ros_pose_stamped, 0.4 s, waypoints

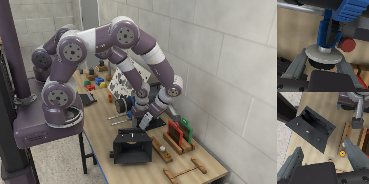R 406 -211 251, -19 41 -89, 91 42 0, 94. L 456 -27 90, 1 10 -100, 100 0 1, 65. Base. Camera -10 -920 823, 40 79 -47, 89 -45 1
right_pose: {position: {x: 0.4063, y: -0.2108, z: 0.2508}, orientation: {x: -0.526, y: -0.818, z: -0.127, w: 0.196}}
right_gripper: {position: 0.0939}
left_pose: {position: {x: 0.4564, y: -0.0269, z: 0.0902}, orientation: {x: -0.706, y: -0.706, z: -0.037, w: 0.031}}
left_gripper: {position: 0.0650}
base: {forward: 0.0000, left: 0.0000, turn_left: 0.000}

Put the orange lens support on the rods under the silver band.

right_pose: {position: {x: 0.4061, y: -0.2108, z: 0.2511}, orientation: {x: -0.526, y: -0.818, z: -0.127, w: 0.195}}
right_gripper: {position: 0.0940}
left_pose: {position: {x: 0.4483, y: -0.0303, z: 0.1462}, orientation: {x: -0.718, y: -0.694, z: -0.038, w: 0.026}}
base: {forward: 0.0000, left: 0.0001, turn_left: 0.000}
